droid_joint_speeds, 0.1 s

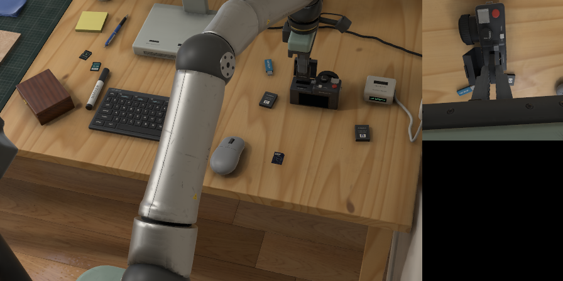R joints -2 54 -22 60 18 70 72, 703 -105 853, 0 0 -100, -100 0 0, 8. Torso joints 419. Camera -358 -312 1934, 58 25 -78, 29 -95 -10

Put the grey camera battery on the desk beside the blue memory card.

[-0.02, -0.14, -0.02, 0.15, -0.02, 0.00, -0.03, 1.00, 0.000]
